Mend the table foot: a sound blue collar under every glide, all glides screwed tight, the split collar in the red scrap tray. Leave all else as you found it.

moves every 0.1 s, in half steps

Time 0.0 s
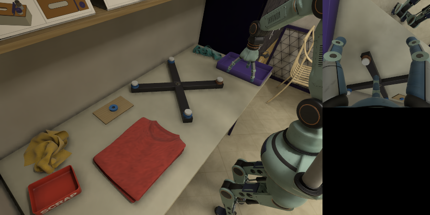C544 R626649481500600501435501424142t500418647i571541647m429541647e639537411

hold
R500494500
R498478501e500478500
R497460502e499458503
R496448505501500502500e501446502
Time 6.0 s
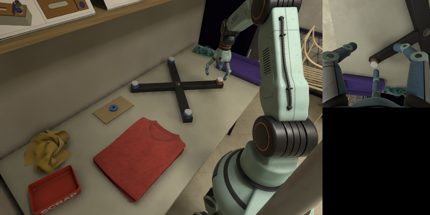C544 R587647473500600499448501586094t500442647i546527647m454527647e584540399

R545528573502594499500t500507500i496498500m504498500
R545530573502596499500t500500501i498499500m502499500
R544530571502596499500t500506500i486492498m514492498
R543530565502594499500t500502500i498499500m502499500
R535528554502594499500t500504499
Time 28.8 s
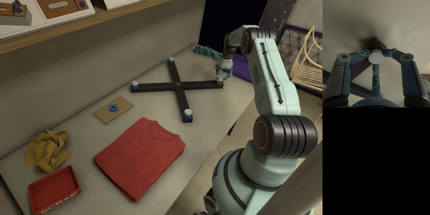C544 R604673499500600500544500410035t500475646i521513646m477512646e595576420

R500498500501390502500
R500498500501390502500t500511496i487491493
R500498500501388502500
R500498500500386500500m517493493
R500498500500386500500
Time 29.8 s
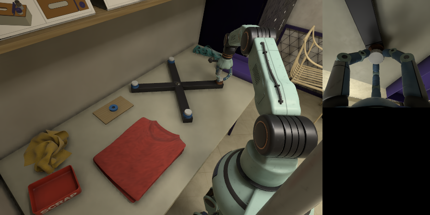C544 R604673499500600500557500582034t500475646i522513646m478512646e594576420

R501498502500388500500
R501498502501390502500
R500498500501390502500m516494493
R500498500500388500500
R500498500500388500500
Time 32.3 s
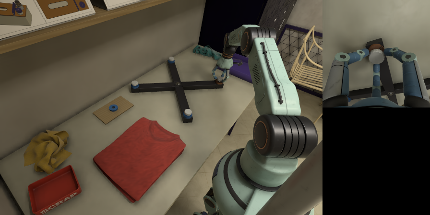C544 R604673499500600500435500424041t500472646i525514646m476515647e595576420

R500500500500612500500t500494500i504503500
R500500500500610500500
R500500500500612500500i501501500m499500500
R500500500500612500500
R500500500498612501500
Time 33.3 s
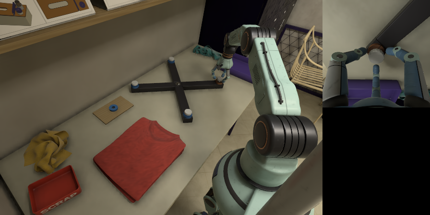C544 R604673499500600500476500597053t500466646i530517646m470517647e595576420

R500500500500612500500
R500500500500610500500
R500500500500610500500
R500500500500612500500
R500500500500612500500
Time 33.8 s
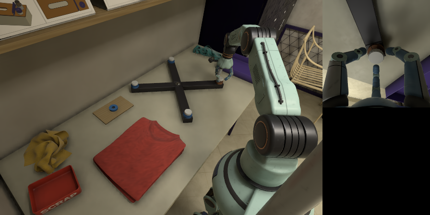C544 R604673499500600500564500577053t500466646i530517646m470517647e595576420

R500500500500612500500
R500500500500612500500
R500500500500610500500
R500500500500610500500
R500500500500610500500
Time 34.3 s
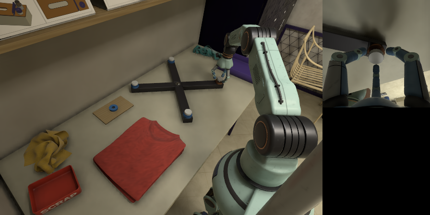C544 R604673499500600500599500483053t500466646i530517646m470517647e595576420

R500500500499612498500
R500500500499612498500
R500500500500610500500t500504500i496498500m505498500
R500500500500612500500
R500500500500602500500t500509500i492495500m509495500
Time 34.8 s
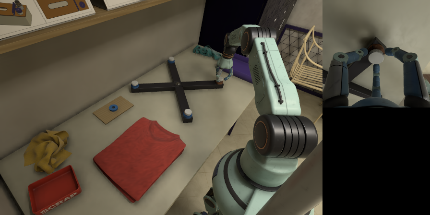C544 R604673499500600500525500403045t500470646i526516646m474515647e595576420

R500500500500558500500t500511500i490494500m510494500
R500500500500506500500t500506500i496497500m501499499
R500500500500450500500t500501499i497498498m505496497
R500500500500408500500t500505496i492495495m511493494
R500500500500392500500t500507496i491494495m513493494
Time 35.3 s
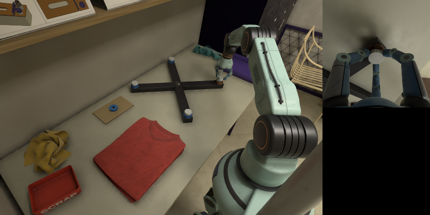C544 R604673499500600500553500415036t500474646i521513646m477512646e595576420

R500498500500390500500t500509496i490493495m514493494
R500498500500388500500t500510496i489492494m515493493
R500498500501388502500i488492494m516492493
R500498500501388502500t500510496
R500498500500388500500
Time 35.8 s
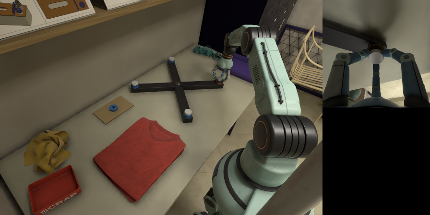C544 R604673499500600500600500503035t500474645i521512645m478512646e595576420

R500498500500388500500
R500498500501388502500
R500498500501390502500
R500498500500388500500
R500498500500390500500
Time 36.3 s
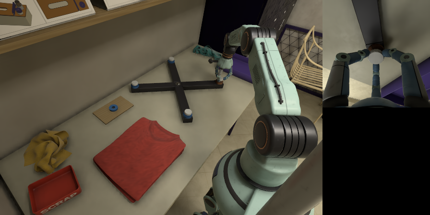C544 R604673499500600500548500588035t500474645i521512645m478512646e595576420

R500498500500388500500
R502498499500388500500
R502498499500388500500
R500498500501388502500
R500498500501388502500
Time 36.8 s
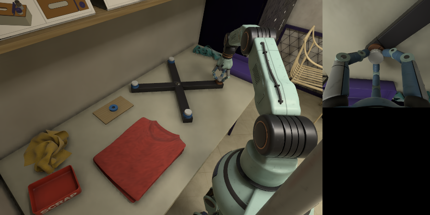C544 R604673499500600500448500585035t500474645i522512645m478512646e595576420

R502498499500390500500
R502498499500390500500
R500498500500388500500
R502498499500388500500
R503498501500388500500
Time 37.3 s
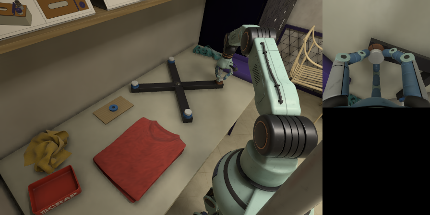C544 R604673499500600500400500498035t500474645i522513645m478513646e595576420

R501498502500390500500
R500498500501390502500
R502498499501388502500
R503498501500388500500
R501498502502396499500
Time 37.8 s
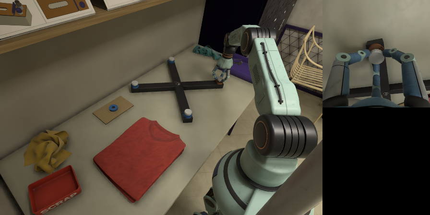C544 R604673499500600500451500413035t500475645i522513645m478513646e595576420

R501498502502434499500
hold
R501498502500496500500i488490494m514491493
hold
hold
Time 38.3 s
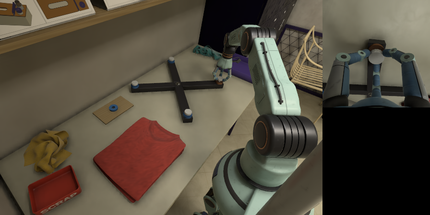C544 R604673499500600500469500405035t500475645i522513645m478513646e595576420

R501498502500508500500t500507498i491493496m511493496
R501498502500520500500t500502499i497498499m504498499
R501498502500556500500t500499500i501501500m499500500
R503498501500592500500t500497500i502502500m497501500
R502500499500608500500t500495500i503503500m495501500
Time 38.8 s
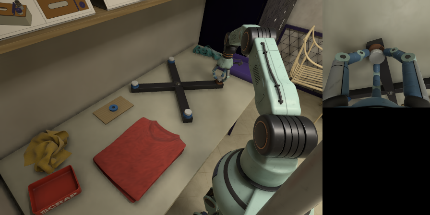C544 R604672499500600500436500424039t500473645i524513646m477515647e595576420

R499500498500612500500t500494501i505504500m493503500
R498500501499612498500t500495501
R498500501499612498500m497502500
R500502500500610500500t500498500
R500500500500610500500
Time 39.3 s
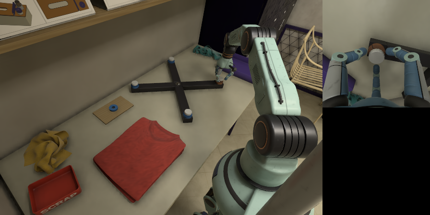C544 R604672499500600500404500528052t500466646i529517646m470518647e595576420

R500500500500610500500t500499500
R500500500500610500500
R500500500498612501500
R500500500498612501500
R500500500500612500500
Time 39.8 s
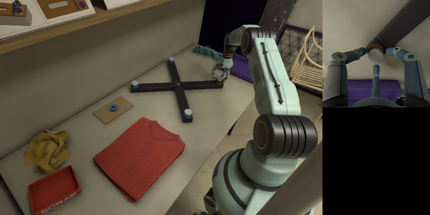C544 R604672499500600500476500597053t500466646i529517646m470518647e595576420

R500500500499612498500
R500500500500612500500
R500500500500610500500
R500500500500610500500
R499500498500612500500
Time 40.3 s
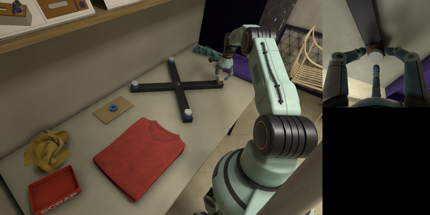C544 R604673499500600500572500569053t500466646i529517646m470518647e595576420

R499500498500612500500
R500500500500610500500
R501500502499610498500
R501500502499610498500
R500500500500612500500
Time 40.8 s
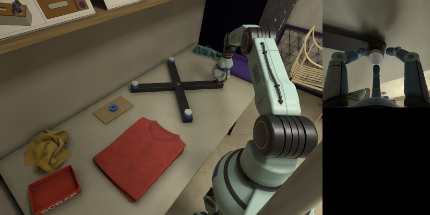C544 R604672499500600500599500484053t500466646i529517646m470518647e595576420

R499500498500612500500
R500500500500610500500
R500500500500612500500t500504500i497498500m504497500
R500500500500612500500
R500500500499602498500t500509500i492495500m509495500
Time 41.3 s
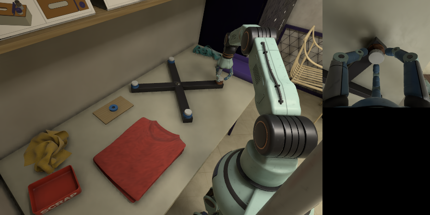C544 R604672499500600500525500403046t500469646i527516646m474515647e595576420

R500500500499558498500t500511500i491494500m510494500
R500500500500506500500t500510500i491494500m509495500
R500500500500450500500t500500499i498499499m504498498
R500500500500410500500t500504497i494496496m509495495
R500500500501392502500t500507496i491494495m513493493
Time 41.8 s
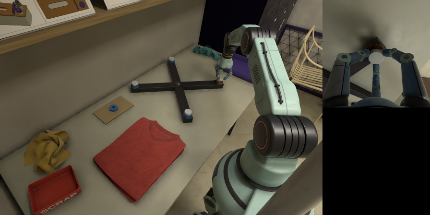C544 R604673499500600500552500415035t500475646i522513646m477513647e595576420

R500498500501388502500t500509496i489493494m514493493
R500498500500388500500t500509496i488493494m515493493
R500498500500388500500t500510496i487493494m515492493
R500498500501388502500
R500496500501388502500
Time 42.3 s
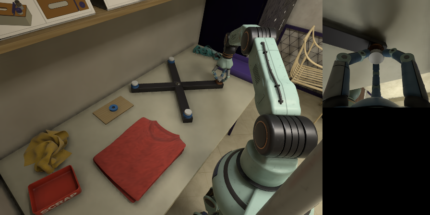C544 R604673499500600500600500503034t500475646i522513645m478512646e595576420

R500496500500390500500
R500496500500388500500
R500496500501388502500
R500496500501388502500
R500496500500388500500
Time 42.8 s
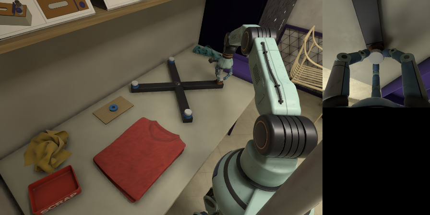C544 R604672499500600500548500588034t500475646i522513646m478512646e595576420

R500496500500388500500
R500496500501388502500
R502496499501388502500
R502496499500388500500
R500496500500388500500
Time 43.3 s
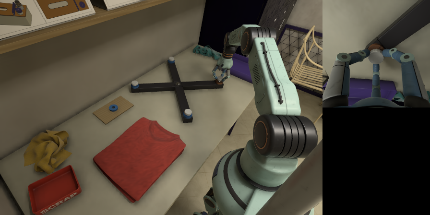C544 R604672499500600500448500585034t500475646i522513646m478512646e595576420

R500496500500388500500
R502496499501388502500
R500496500501390502500
R500496500500388500500
R500496500502386499500
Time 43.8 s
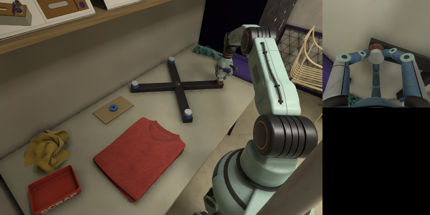C544 R604672499500600500400500498034t500475646i522513646m478512646e595576420

R500496500501388502500
R501496502501388502500
R501496502500390500500i488492494m515493493
R500496500500390500500
R500496500500396500500
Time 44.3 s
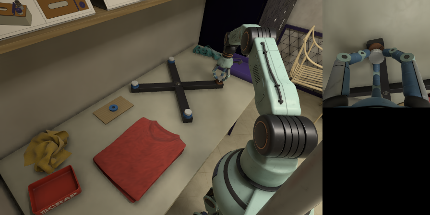C544 R604672499500600500451500413034t500475646i523512646m479513646e595576420

R502496499501436502500
R500492500501476502500
R500494500500496500500t500507497i489495495m511494495
Rt500505497i491496496m509495496
hold
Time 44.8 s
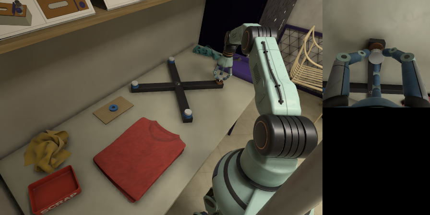C544 R604670499500600500469500405035t500475645i523512645m479513646e595575419

Rt500506498
Rt500507498i490496496
Rt500508497i488495495m511494495
Rt500507498i490496497m509494496
Rt500506498i491497497m509495496
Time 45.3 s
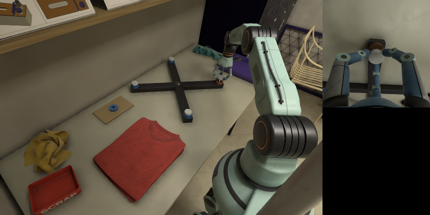C544 R604670499500600500469500405035t500475645i522512645m478512646e595575420

R501496497
R500486493500502500500
R499476484
R499476457500506500500
R499486428500508500500
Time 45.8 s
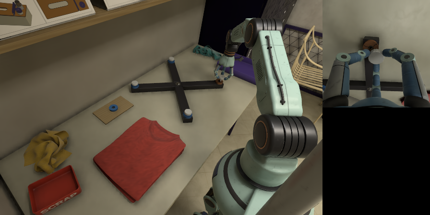C544 R604666493500600500466500406035t500475645i522512645m478513646e594567417

R500504412500508500500t500507498i490496496m510494496
R500522415499508498500t500508497i489495495m511493495
R499540442497508499500t500507498i490495496m510494496
R498548472498508501500t500508497i489495496m512494495
R500534490t500507498i491496497m510495496
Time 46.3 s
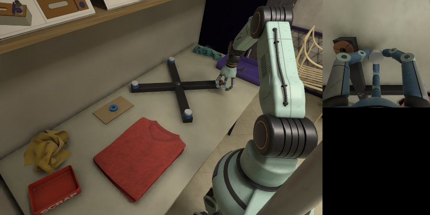C544 R604675477500600500459500409035t500475646i522512645m478512646e594556411

R499512496t500506498i492496497m509495496
hold
hold
hold
hold
R500518500
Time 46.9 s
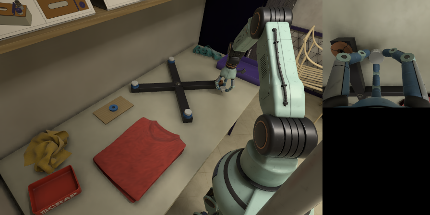C544 R604676477500600500459500409035t500475646i522512645m478513646e594557411

R500532500
R500530500
R501518502
hold
R500502500
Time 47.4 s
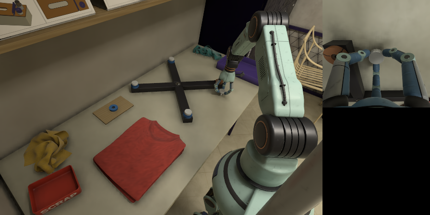C544 R604681477500600500459500409035t500475646i522512645m478513646e594560413

hold
hold
R500502500
R500504500
hold
Rt500508497i489495496m510494496
Rt500509496i488494495m512493495
Rt500510496i486493494m513492494
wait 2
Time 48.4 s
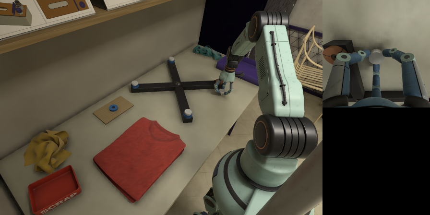C544 R604681477500600500459500409034t500475645i522513645m478513646e594560413

R500502500500502500500t500505498i493496497m507496497
R500502500500506500500t500500499i500500501m501500500
Rt500498500i502501500m498501500
Rt500496500i503502500m497502500
Rt500491501i507504500m492504500
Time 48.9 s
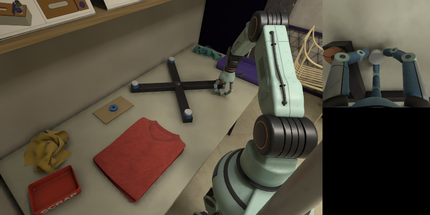C544 R604682477500600500457500410041t500472645i525514645m476514646e594560413

Rt500491501i508505500m492505500
Ri506503501m494503501
hold
hold
R500480500
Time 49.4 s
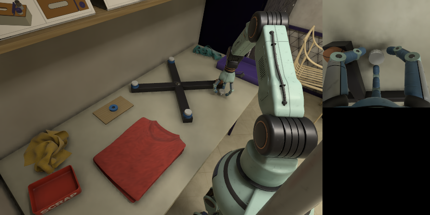C544 R604681477500600500457500410057t500464646i532518646m468518647e594560414

R499462503t500497500i502502500m498501500
R500450517500498500500
R499448534t500494501i505503500m495503500
R501458565500498500500
R501472587500496500500
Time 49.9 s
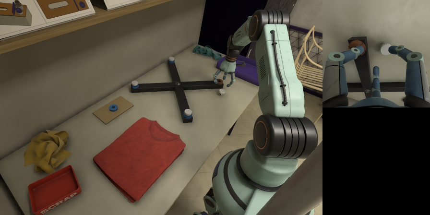C544 R604669487500600500458500409067t500458647i536521646m464521647e594559413

R500488585
R499496566500498500500
R501504536500498500500
R501510512
R499510503
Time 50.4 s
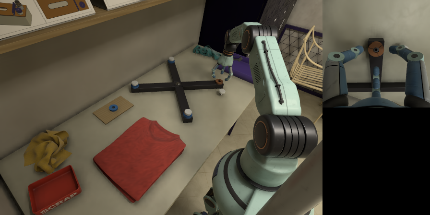C544 R604669499500600500460499408069t500458647i537521646m463521647e595574419

R500508500
hold
hold
hold
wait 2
R500518500t500504499i497498500m504498499
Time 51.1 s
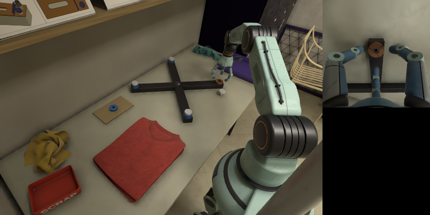C544 R604670499500600500460500408069t500458647i537521646m463521647e595574419

R503534501t500507499i492496499m508496499
R503534501t500503500i498499500m503499500
R500524500t500507499i492495499m508495499
R499520498t500499500i501501500m498501500
R500516500t500505500i496498500m504498500
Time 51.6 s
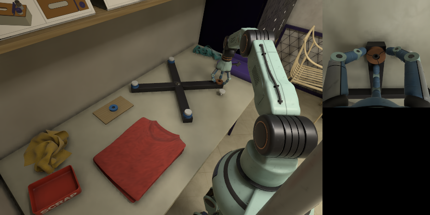C544 R604677499500600500460500408053t500465646i530517646m471517646e595579421

R501510502500502500500t500511501i491495501m509495501
R500504500500504500500
R502502499500504500500t500504500i496498500m506496500
Rt500504497i494496496m504497497
Rt500506496i491495495m507495496
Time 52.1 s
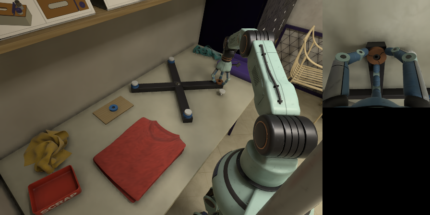C544 R604678499499600500458500409045t500470647i527516647m475515646e595579421

Rt500507496i490494495m508495496
Rt500508497i489493496m509495497
Rt500509497i488492495m510494496
Rt500510497i487492495m511494496
R500492500t500511496i485491494m512493495
R500482500t500512496i484490494m513492495
R503464501
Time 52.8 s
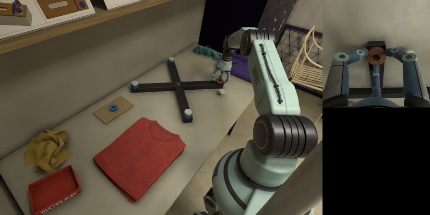C544 R604676499500600500458500409042t500471646i525515646m475514646e595578421

R502458499t500512496m514492494
R500472500
hold
hold
hold
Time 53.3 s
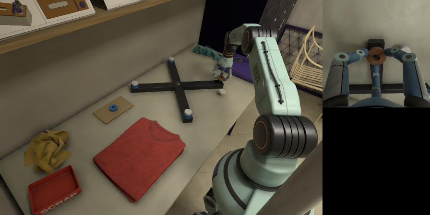C544 R604671499500600500458500409042t500471646i525515646m475514645e595575420

R478484481
R454468461
R434460446
R424462436
R420470433
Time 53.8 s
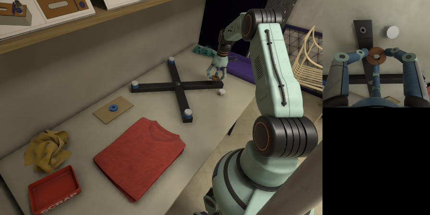C544 R589663487500600501458500409042t500471646i525515646m475514645e587559413

R419480432
R418488430499502498500
R418492430
R418496430
R418500430
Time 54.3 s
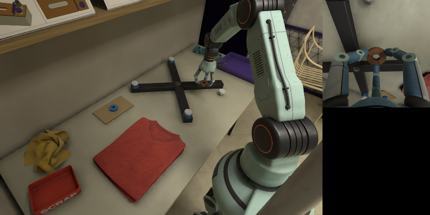C544 R569660470501600501457501410042t500471646i525515646m475514645e575544402

R415500430
R416500431
R419500432i486492494
R418500430
R417500429
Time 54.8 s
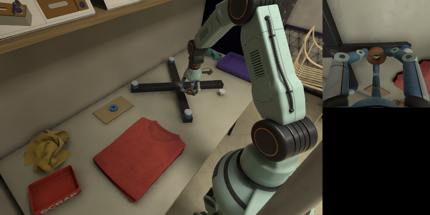C544 R544661449501600501457501410042t500471646i525516646m475514645e564537392

R416498431
R416498431
R418500430
R417502429
R418500430498502501500
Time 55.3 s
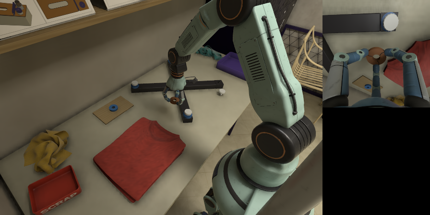C544 R524661431501600501457501410042t500471646i525516646m475514645e553533382

R416498431
R416500431
R419500432
R419500432
R418500430
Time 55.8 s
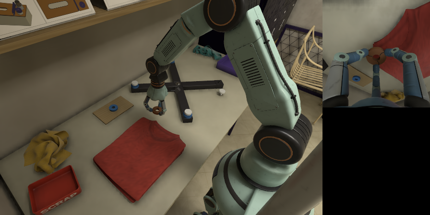C544 R499660411500600500456501410042t500471646i525516646m475514645e543533372

R417500429
R416500431
R417500433
R418500430
R418500430
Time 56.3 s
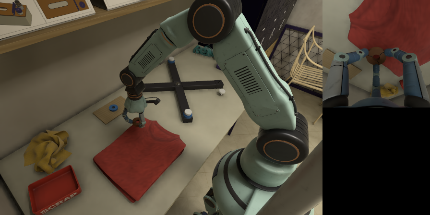C544 R479660394500600500456500410042t500471646i525516646m475514645e532536363

R415500430i486493495m514491494
R418500430
R418500430
R416500431
R416502431
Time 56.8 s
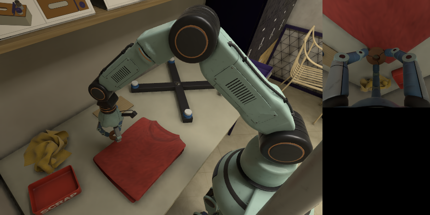C544 R454660373500600500456500410042t500471646i525516646m475514645e520543354

R418502430
R418502430
R418504430
R419508432
R417512433
